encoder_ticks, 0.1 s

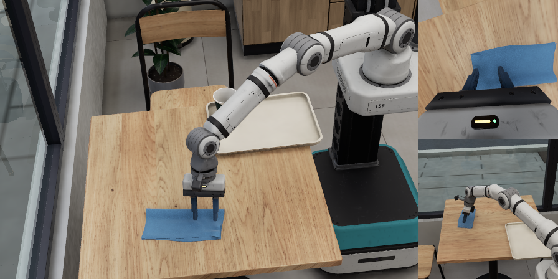R joints 56 70 43 14 56 -52, 536 -629 44, 27 -5 -96, -18 -98 0, 44. Torso joints 441. Camera 1754 -642 1421, -74 2 -67, 8 99 -6
2686,2849,2536,2204,2687,1451,44,441

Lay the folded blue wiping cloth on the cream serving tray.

2684,2861,2536,2209,2678,1431,44,441
